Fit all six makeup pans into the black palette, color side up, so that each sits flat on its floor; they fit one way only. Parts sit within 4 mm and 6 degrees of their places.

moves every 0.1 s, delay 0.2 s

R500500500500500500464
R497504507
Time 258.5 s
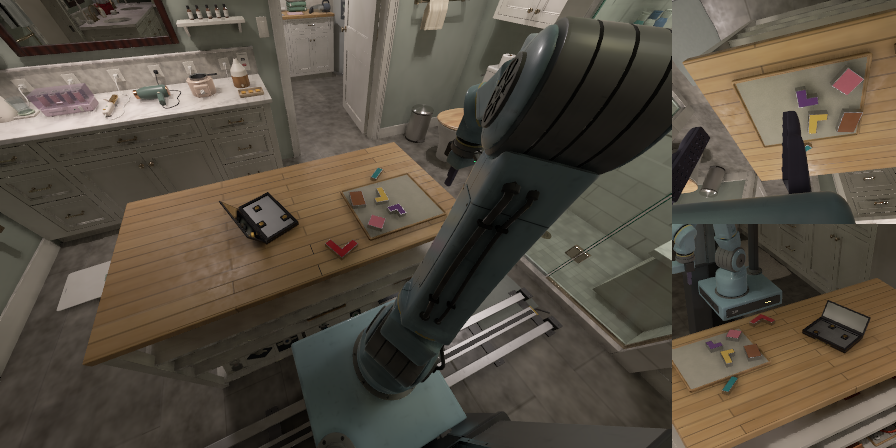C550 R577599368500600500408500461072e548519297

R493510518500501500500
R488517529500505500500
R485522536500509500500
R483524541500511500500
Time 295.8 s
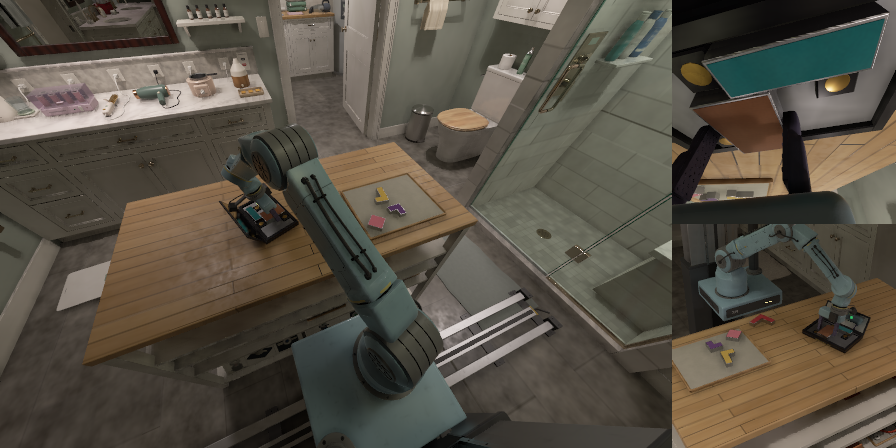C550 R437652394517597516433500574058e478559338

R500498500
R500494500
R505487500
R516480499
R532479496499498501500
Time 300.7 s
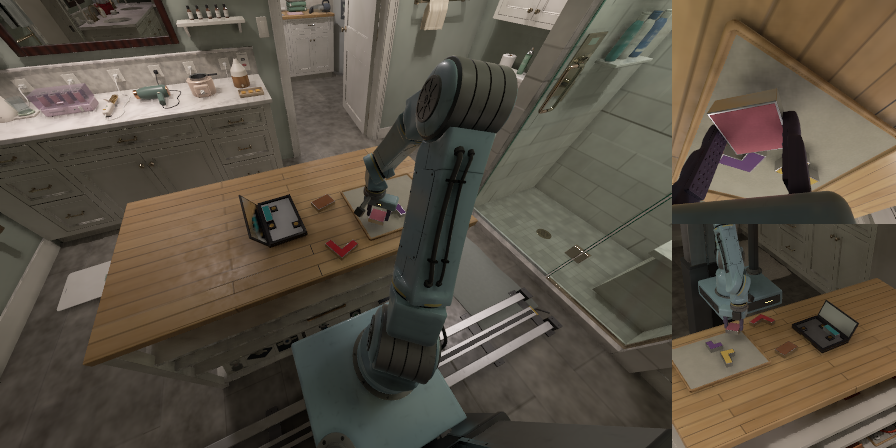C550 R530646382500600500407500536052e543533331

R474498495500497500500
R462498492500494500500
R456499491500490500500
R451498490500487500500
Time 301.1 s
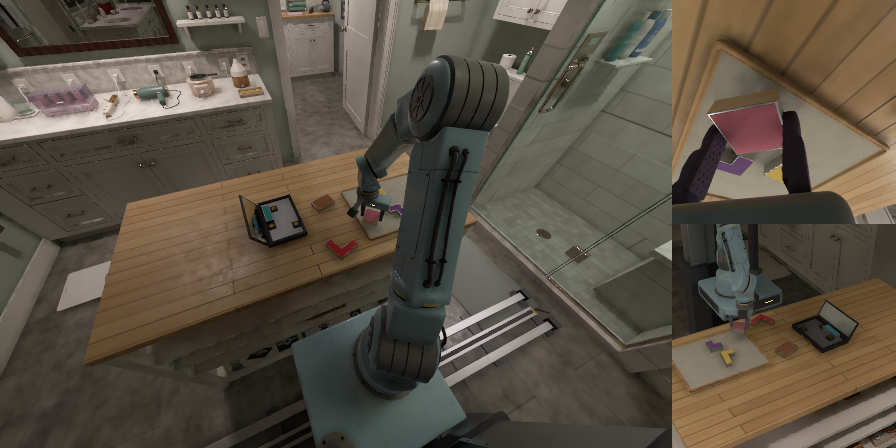C550 R523645381500600500406500534052e541532330

R450498490500485500500e481501501
R450498490500484500500e482503503
R451498491500483500500
R450498490500483500500
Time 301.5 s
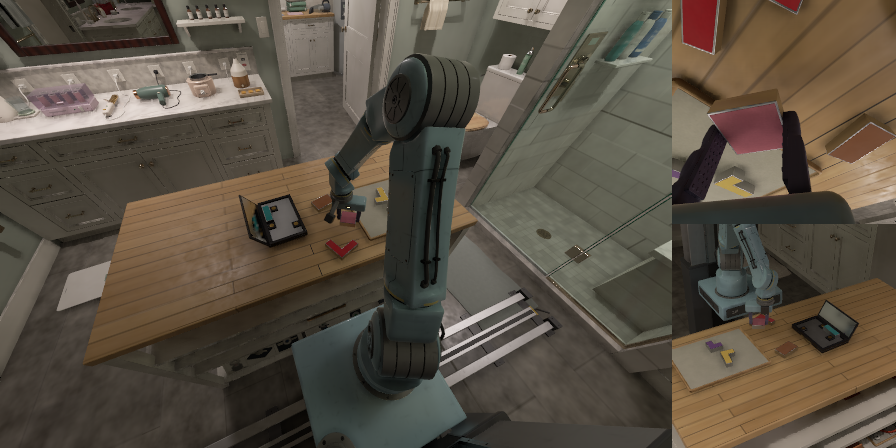C550 R502644377500600500401500514052e532532330

R450498490500483500500
R450498490500483500500
R449498490500483500500
R449499490499484500500
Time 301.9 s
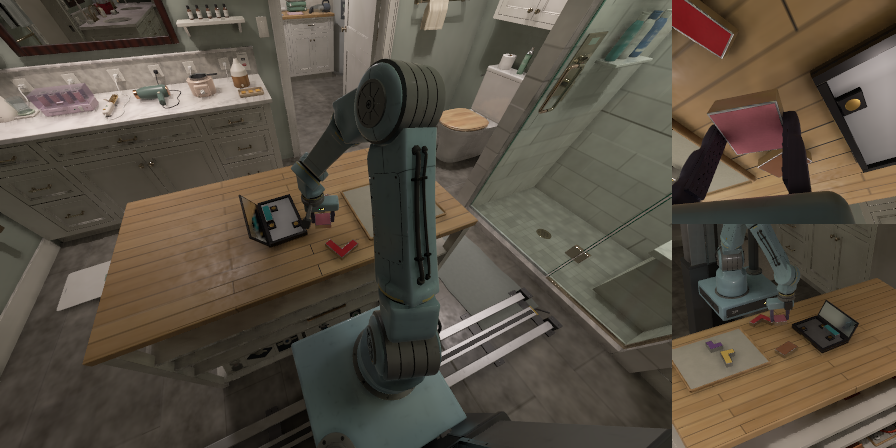C550 R480643372500600500401500488052e522534332

R451501490500485500500
R455503490500488501500
R460505491500491501500e479513508
R469507494500494500500e482512508
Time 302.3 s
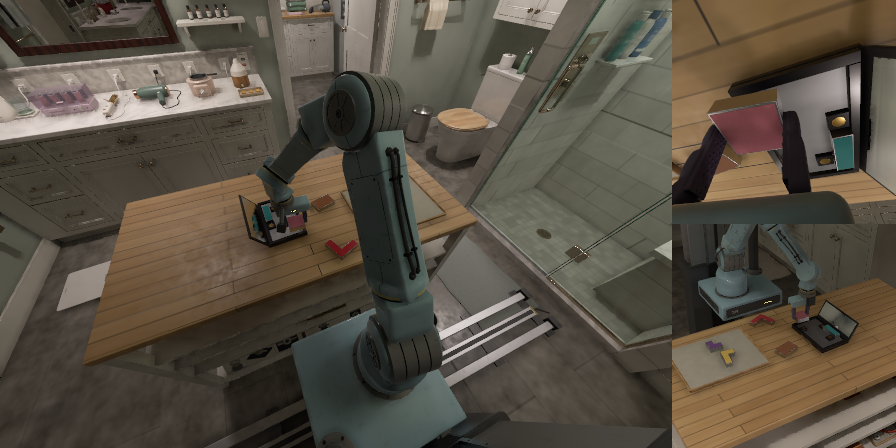C550 R458643367500600500406500465052e511537334

R478507496500497500500
R486505497
R495503499
R499500500
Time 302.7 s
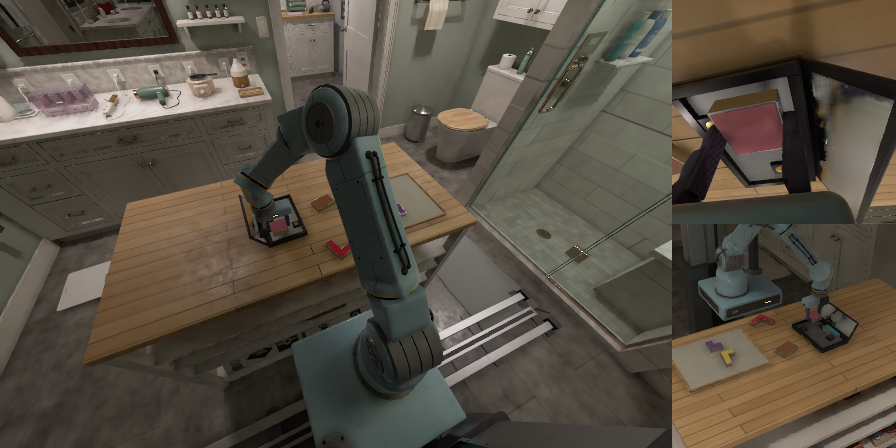C550 R446646365500600499409500458052e503542337

hold
hold
R500501500
R500503500
R500505500
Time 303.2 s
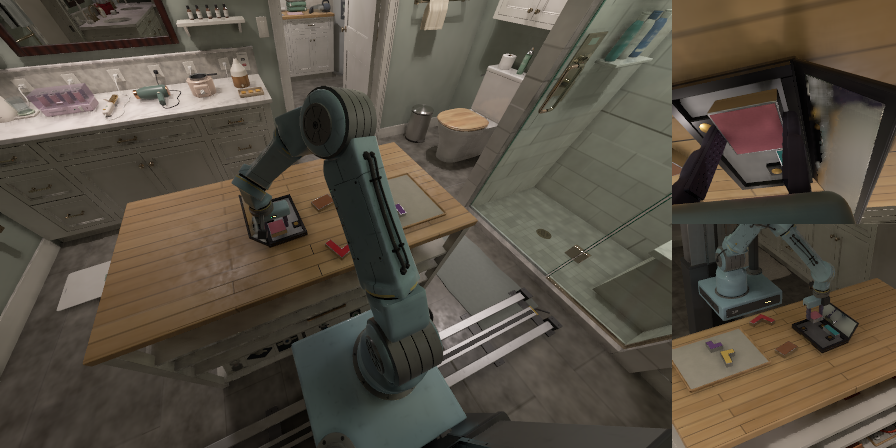C550 R445647365500600500409500458052e501543337

R500506500
R500506500
R499507501
R499507501
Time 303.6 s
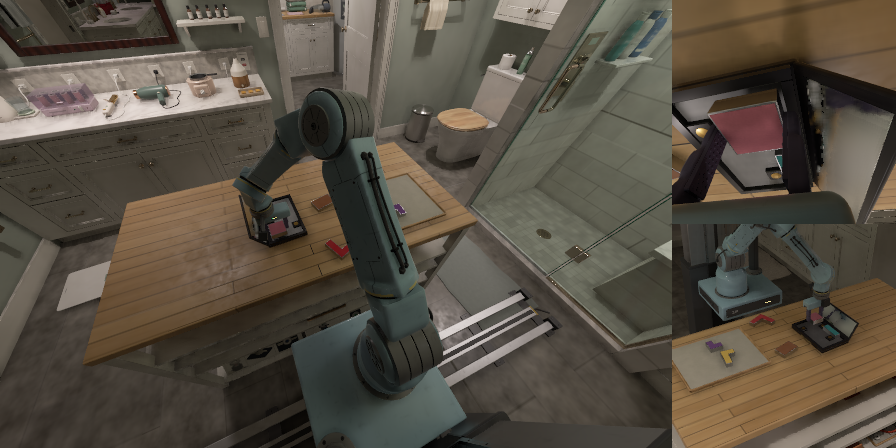C550 R445649365500600500409500458052e501544338

R499506500
R499505500
R499505500
hold
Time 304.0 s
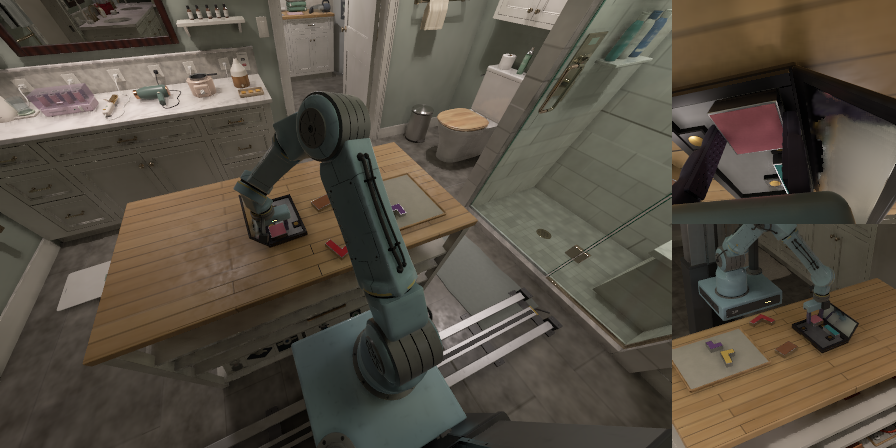C550 R445652365500600500409500458052e499545339

hold
R500501499500500500514
R500501499500500500505
hold
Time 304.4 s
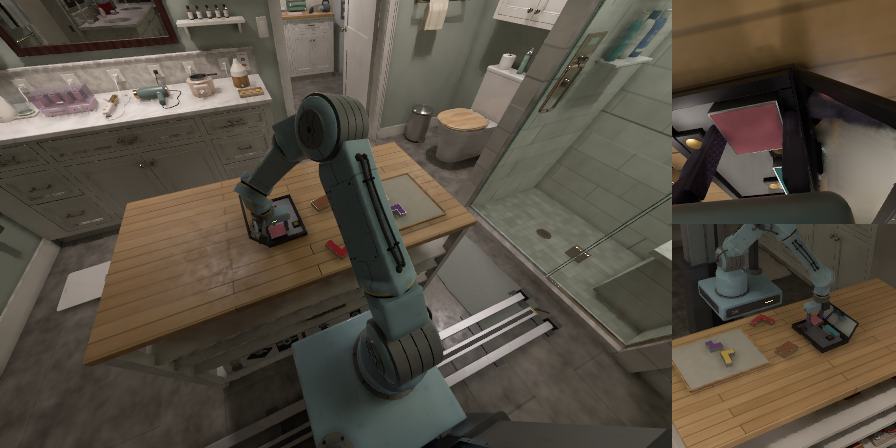C550 R445653365500600500409500458052e499546340

hold
R500499500
R499496500
R499492499
R499487499
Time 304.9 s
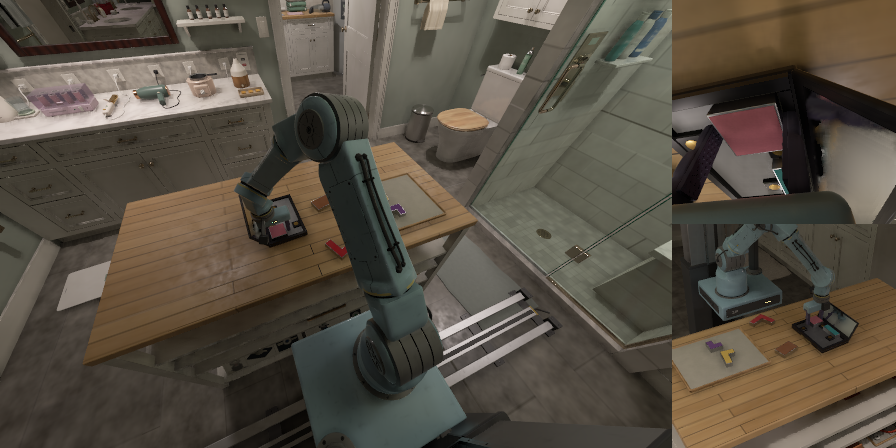C550 R445653365500600500409500458057e499546339

R501484501500501500500
R507485510500504500500
R514488519500510500515
R516492524500521500500
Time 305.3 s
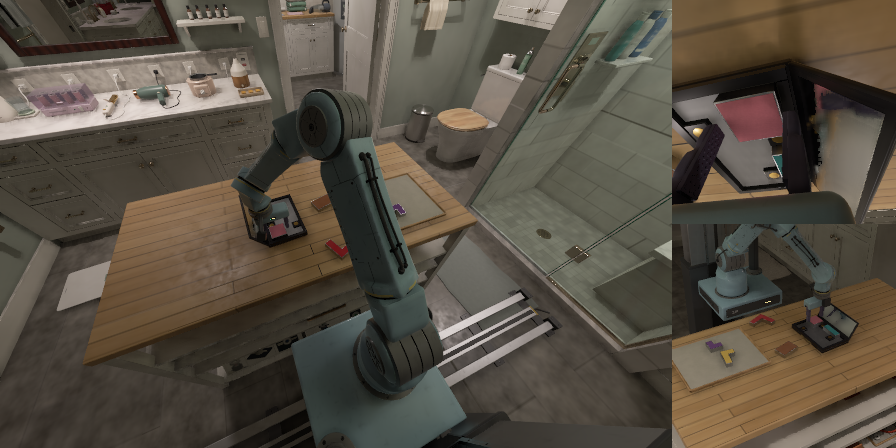C550 R444648365500600500409500459057e500543337

R516495523500530500500
R515498521500533500500
R514498519500534500500e503501502
R513498518500534500500
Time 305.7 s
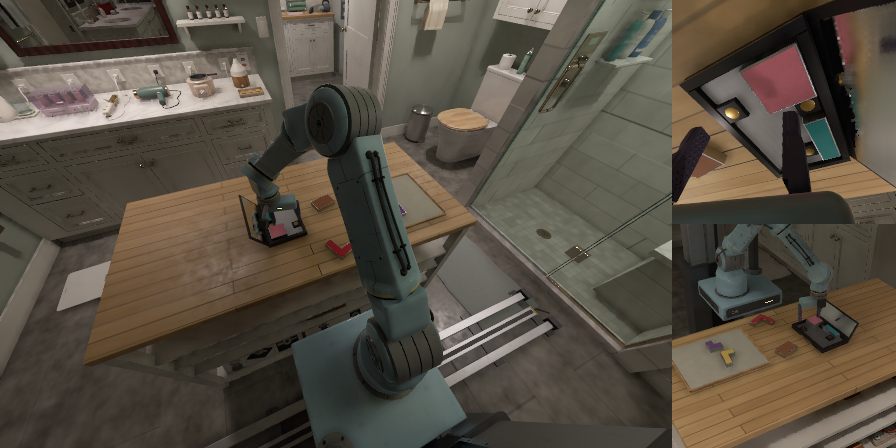C550 R451644374500600500401500486072e504542337

R513499518500534500500
R512499518500534500500
R513500518500534500500
R514503519500534500500
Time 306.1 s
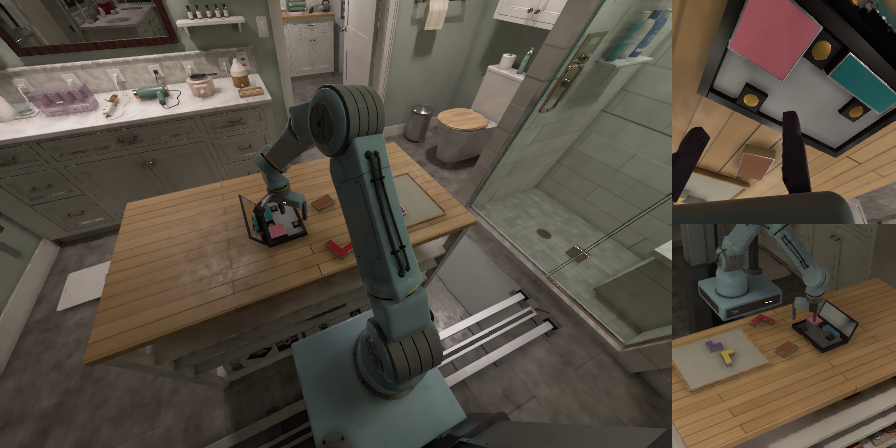C550 R456643382500600500407500538072e504542338

R514508521500533500500
R515517522500530500500
R515524521500525500500
R512526516500514500500
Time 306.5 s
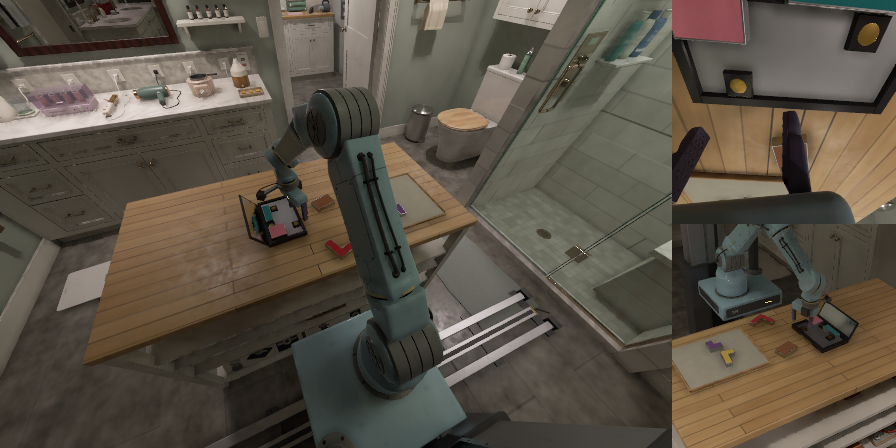C550 R462644390500600500438500579072e503544339

R509524512e502515516
R505515507
R502507502
R500502500
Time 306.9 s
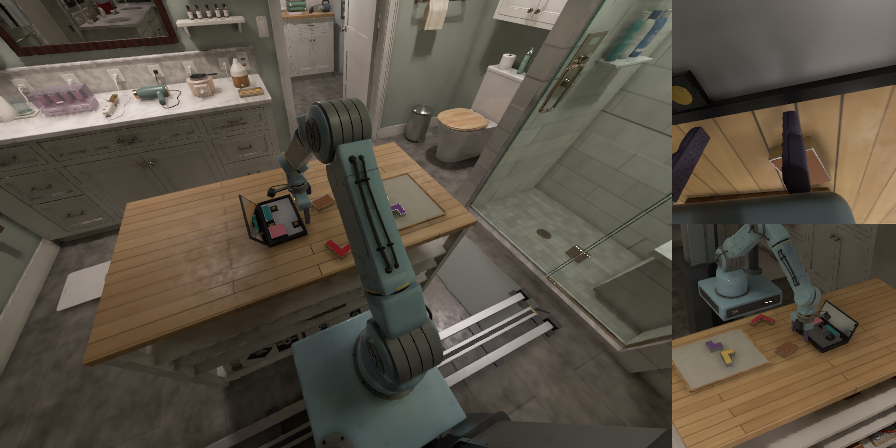C550 R468655398500600500459500591072e502551346

hold
hold
hold
R496499498
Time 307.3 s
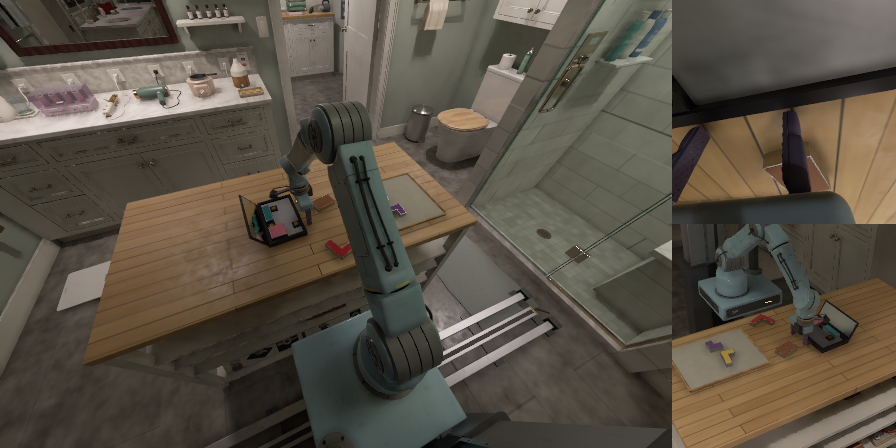C550 R468657399500600500458500591072e502552347

R491499497
R488499498500499500500
R488500500500497500500
R487500502500495500500
R482499503500493500500
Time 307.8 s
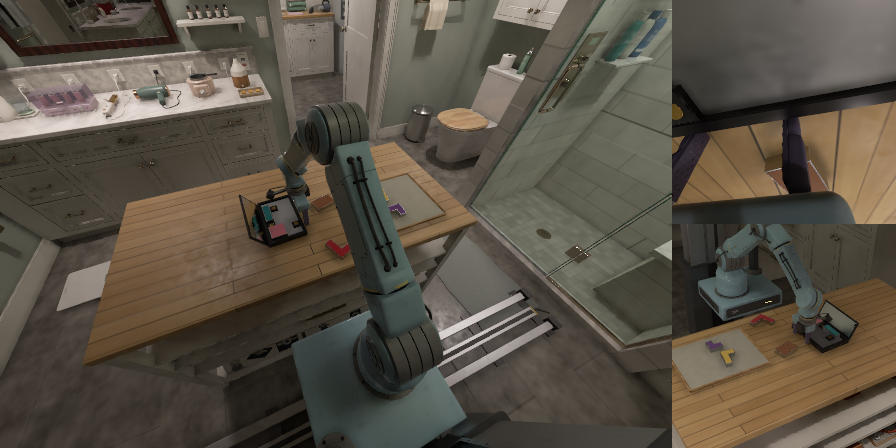C550 R465656398500600500458500591072e500552347

R481499504500492500500
R480500503500493501500
R481500503500494501500
R483500503500495500500
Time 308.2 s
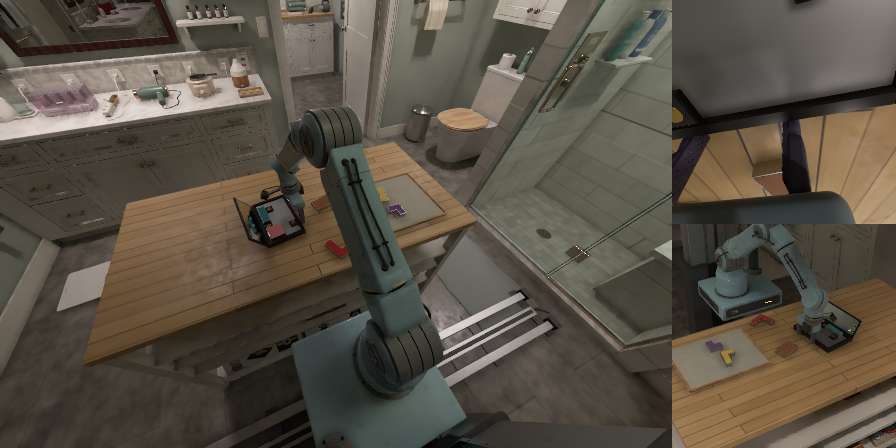C550 R460656399501600500451500587072e497555347

R486501502500496501500
R490501500500498501500
R494501499500499501500
hold
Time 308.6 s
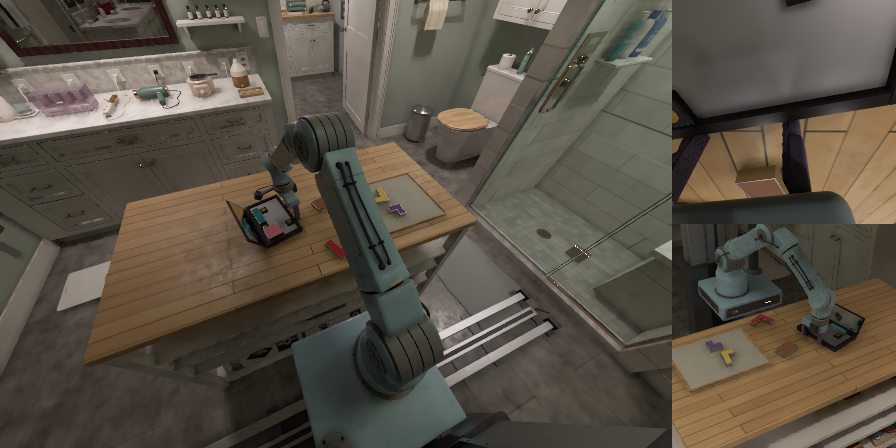C550 R454656401501600500442500582072e495558349

hold
R500499501
R504497503
R511487506
R519478508500500500500
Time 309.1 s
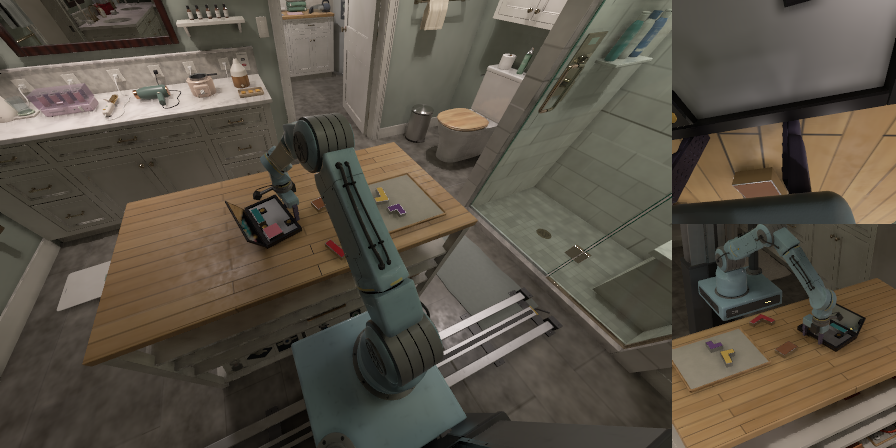C550 R453656401500600500441500581072e495558349

R531480512500499500500
R541487516
R545494518500499500500e529495507
R542499516500498500500
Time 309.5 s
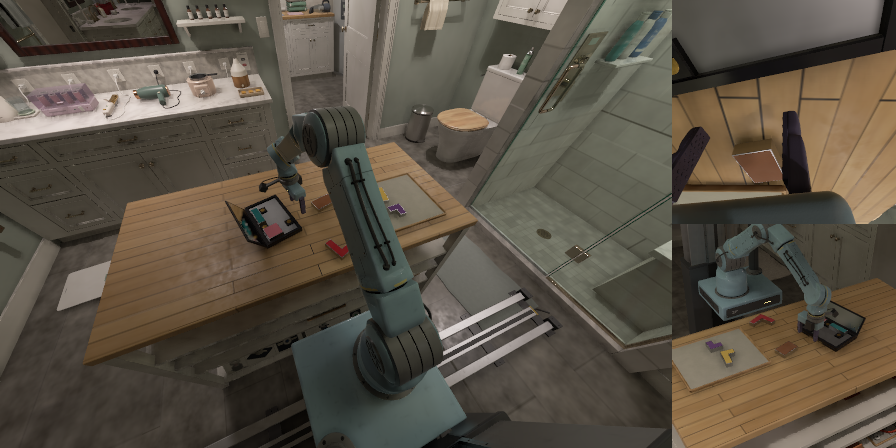C550 R461649405500600500441500581072e501554348

R534503513
R525506509
R515505506
R506503503
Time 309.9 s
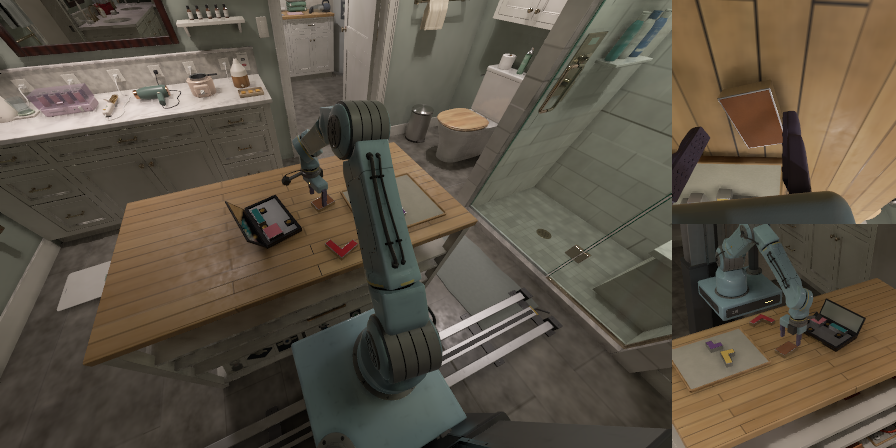C550 R479648412500600500439500579072e511553351

R501501501
R500501500
hold
hold
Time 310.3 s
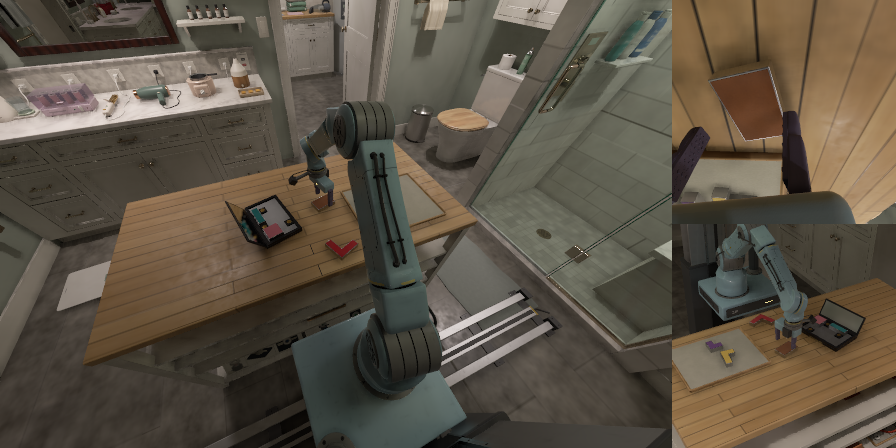C550 R483650413500600500439500579072e513553352

R500505500
R499509500
R499512500
R500512500
R501509500
